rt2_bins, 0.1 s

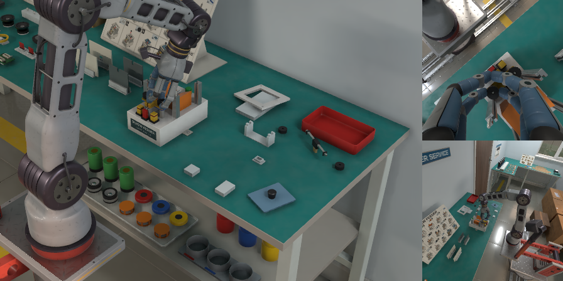R 682 14 119, -28 25 -93, 65 76 0, 0, tips 18 -7 143, 18 4 141, -18 17 146, -18 -17 146. Base. Camera -389 -1053 1100, 62 51 -59, 64 -76 2

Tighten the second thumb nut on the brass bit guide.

0 129 128 128 128 128 116 255 128 128 128 128 128 128 128 128 128 128 128 128 128 128 128
